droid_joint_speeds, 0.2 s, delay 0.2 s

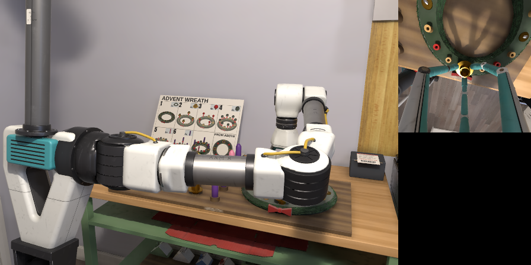R joints 91 85 -65 94 -90 107 -68, 464 -502 923, -1 0 -100, -23 -97 0, 34, tips 0 -24 200, 20 12 200, -20 11 199. Torso joints 227. Base. Camera -540 -656 1371, 89 38 -25, 39 -92 -1

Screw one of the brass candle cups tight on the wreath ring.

[-0.08, -0.01, 0.09, 0.02, -0.01, 0.01, -2.05, 0.81, 0.000, 0.000, 0.000, 0.000, 0.000, 0.000, 0.000, 0.000, 0.000, 0.000, 0.000, 0.000, 0.00]
